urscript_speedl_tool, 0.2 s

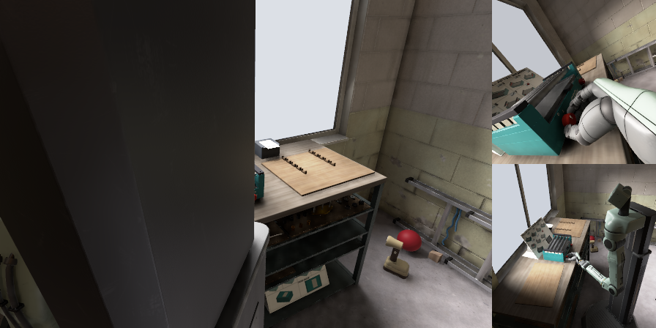R -159 600 791, -31 35 89, 93 -7 35, 20, tips 19 35 148, 31 75 150, 8 72 150, -14 52 67. Base. Camera 633, 0 44 90, 100 1 0

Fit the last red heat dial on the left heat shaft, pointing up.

speedl(in_tool([-0.002, 0.000, -0.005, 0.00, 0.00, 0.00]), a=5)
rq_move(243)
set_thumb([0.000, 0.000, 0.000])
set_index([0.000, 0.000, 0.000])
set_middle([0.000, 0.000, 0.000])
set_ring([0.000, 0.000, 0.000])
set_base([0.000, 0.000, 0.00])
